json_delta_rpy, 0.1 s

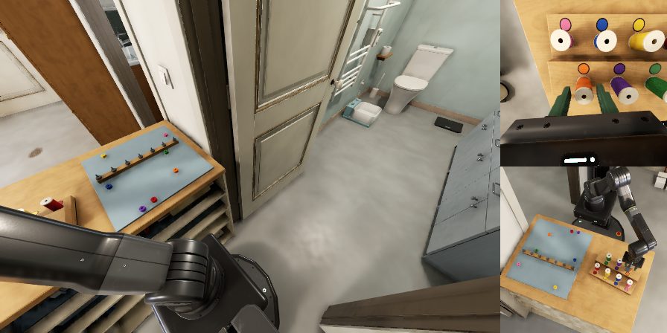R 519 399 96, 0 0 -100, -5 -100 0, 44. Base. Head -45 48. Camera -113 -53 576, 47 -47 -74, -71 -71 0

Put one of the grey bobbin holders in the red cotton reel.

{"arm": {"position": {"x": 0.1, "y": -3.1, "z": 13.9}, "grip": 0.31}}
